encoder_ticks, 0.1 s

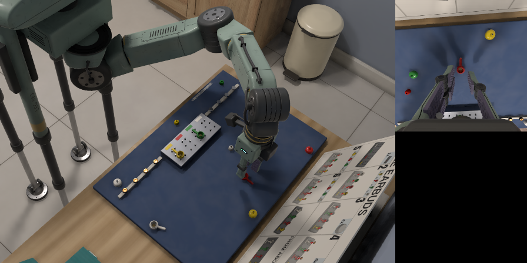R joints -49 108 73 88 -109 -107 -39, 739 17 62, -1 -1 -100, -9 -100 1, 27. Torso joints 604. Base. Camera 932 -541 1006, -30 49 -82, 78 62 8
1491,3282,2877,3046,805,829,1600,27,604,0,0,2048

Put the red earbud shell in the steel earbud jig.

1489,3276,2880,3051,815,836,1601,27,605,0,0,2048
